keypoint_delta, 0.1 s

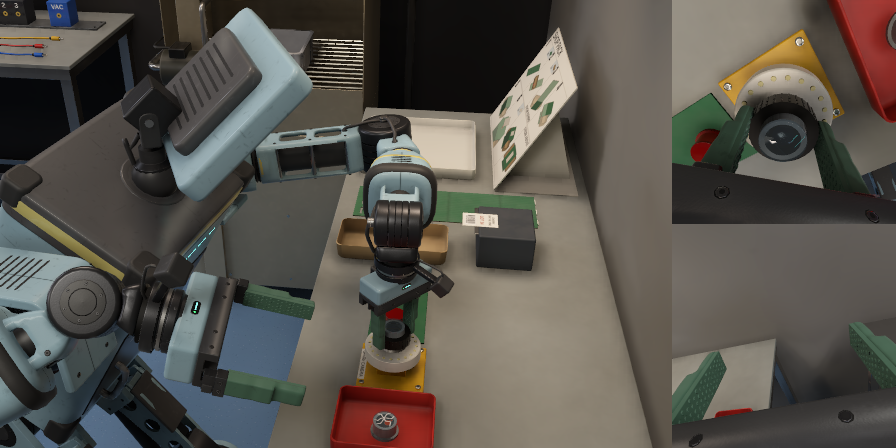R -42 517 606, 97 26 -3, -5 6 -100, 110. L 88 818 995, 0 100 0, -79 0 -61, 54. Camera 896, 0 52 85, 100 1 0

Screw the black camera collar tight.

R500500501 L500501501495500536505500464
